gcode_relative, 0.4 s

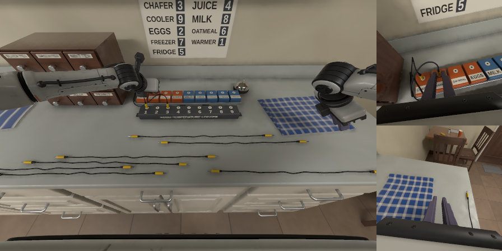R 456 -547 87, 1 -71 -70, -100 -1 0, 17. L 700 172 54, 71 -6 -70, -8 -100 0, 17. Base. Head 0 50. Camera 147 0 450, 64 0 -77, 0 -100 0

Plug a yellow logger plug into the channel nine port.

T2 G91 G1 X-35.8 Y3.0 Z34.9
